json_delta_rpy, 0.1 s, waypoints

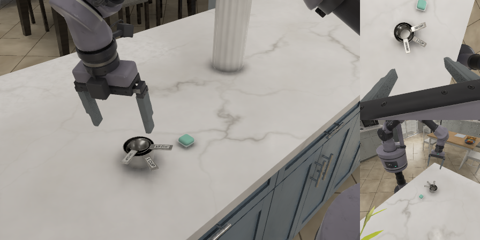R 346 475 219, 15 -14 -98, -30 -95 9, 110. Camera -240 351 642, 82 1 -58, 2 -100 1

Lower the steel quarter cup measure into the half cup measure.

{"done": true}
